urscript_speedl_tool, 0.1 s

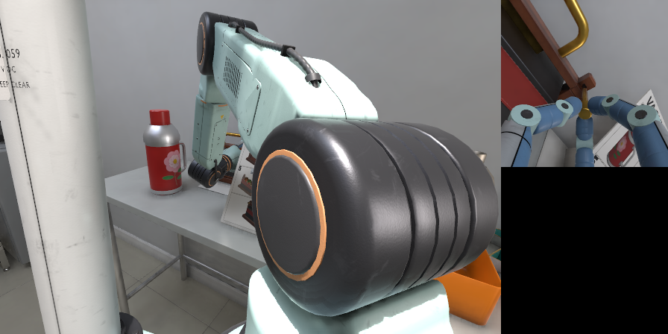R 0 224 842, 50 -2 87, 74 -50 -44, 9, tips 0 -12 146, 11 6 146, -11 6 146. Base. Camera 1238, 1 32 95, 100 -3 0

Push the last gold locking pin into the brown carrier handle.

speedl(in_tool([-0.007, 0.002, 0.016, 0.00, 0.00, 0.00]), a=5)
rq_move(255)
set_thumb([0.000, 0.000, 0.000])
set_index([0.000, 0.000, 0.000])
set_middle([0.000, 0.000, 0.000])
set_base([0.000, 0.000, 0.00])
